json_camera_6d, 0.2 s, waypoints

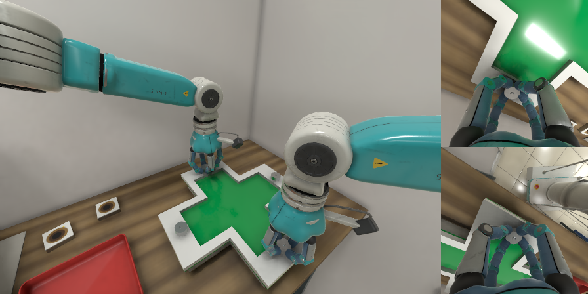R 118 180 335, 0 85 52, -93 19 -32, 17, tips 0 -14 121, 13 0 120, 0 16 121, -18 0 121. L -39 63 529, -1 85 53, 39 49 -78, 18, tips 0 9 119, 13 0 121, 0 -22 123, -15 0 121. Base. Head 22 31. Camera 395, 0 -85 -52
{"right": {"position": [0.118, 0.180, 0.335], "rotation": [0.369, 0.487, -0.792, -0.929, 0.190, -0.316], "gripper": 0.017, "thumb": [0.000, -0.014, 0.121], "index": [0.013, 0.000, 0.120], "middle": [0.000, 0.016, 0.121], "ring": [-0.018, 0.000, 0.121]}, "left": {"position": [-0.039, 0.063, 0.529], "rotation": [0.923, -0.195, 0.332, 0.385, 0.490, -0.782], "gripper": 0.018, "thumb": [0.000, 0.009, 0.119], "index": [0.013, 0.000, 0.121], "middle": [0.000, -0.022, 0.123], "ring": [-0.015, 0.000, 0.121]}, "base": [0.000, 0.000, 0.000], "head": [0.376, 0.548]}

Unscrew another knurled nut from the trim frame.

{"right": {"position": [0.140, 0.184, 0.328], "rotation": [0.368, 0.482, -0.795, -0.930, 0.193, -0.314], "gripper": 0.002, "thumb": [0.000, 0.013, 0.099], "index": [-0.021, 0.000, 0.089], "middle": [-0.001, -0.024, 0.084], "ring": [0.022, 0.000, 0.085]}, "left": {"position": [-0.016, 0.066, 0.521], "rotation": [0.925, -0.198, 0.325, 0.381, 0.485, -0.787], "gripper": 0.003, "thumb": [0.000, -0.008, 0.106], "index": [-0.018, -0.001, 0.095], "middle": [0.000, 0.018, 0.093], "ring": [0.019, -0.001, 0.093]}, "base": [0.000, 0.000, -0.001], "head": [0.376, 0.548]}
